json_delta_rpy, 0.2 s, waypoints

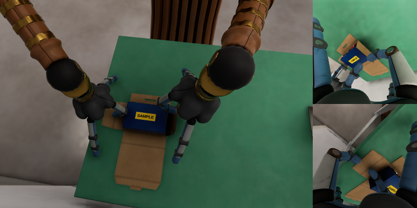R 620 -224 9, -1 11 -99, -1 99 11, 40, tips 0 -30 163, 146 0 158, 0 30 163, -146 0 158. L 613 30 109, 0 -27 -96, -1 96 -27, 24, tips 0 22 163, 144 0 159, 0 -22 163, -146 0 157. Base. Camera 832 14 708, -37 -9 -93, -16 99 -3

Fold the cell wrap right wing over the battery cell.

{"right": {"position": {"x": 0.2, "y": 3.0, "z": -1.2}, "rotation": {"roll": -0.3, "pitch": 0.0, "yaw": 0.1}, "grip": 0.23, "thumb": {"thumb_x": 0.0, "thumb_y": -0.4, "thumb_z": 0.8}, "index": {"index_x": 0.0, "index_y": 0.0, "index_z": 0.2}, "middle": {"middle_x": 1.0, "middle_y": 5.0, "middle_z": 2.0}, "ring": {"ring_x": -0.2, "ring_y": 0.0, "ring_z": -0.1}}, "left": {"thumb": {"thumb_x": 0.0, "thumb_y": 0.6, "thumb_z": -0.2}, "index": {"index_x": 2.4, "index_y": 0.0, "index_z": -2.4}, "middle": {"middle_x": 0.0, "middle_y": -0.2, "middle_z": -0.1}, "ring": {"ring_x": -0.1, "ring_y": 0.0, "ring_z": -0.1}}, "base": {"forward": 0.0, "left": -0.1, "turn_left": 0.0}}
